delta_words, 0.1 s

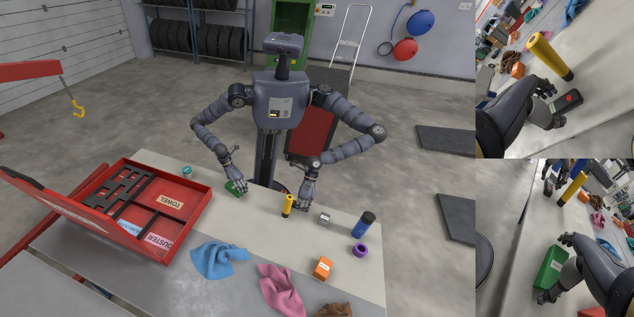R 3 942 822, 0 100 0, 72 0 -70, 96, tips 15 -23 117, 21 117 118, 4 117 119, -12 118 116, -29 114 95. L 328 941 700, 0 100 0, 39 0 92, 55, tips 15 -12 125, 21 -82 125, 4 -82 126, -12 -83 122, -27 -83 111. Base. Camera 982, 1 67 74, 100 -1 0

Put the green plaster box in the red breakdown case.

R down 7t500501500i500499500m500499500r500500500l500500500 L down 10 tipaway 0 close 9t500497500i500502500m500501500r500501500l499498499
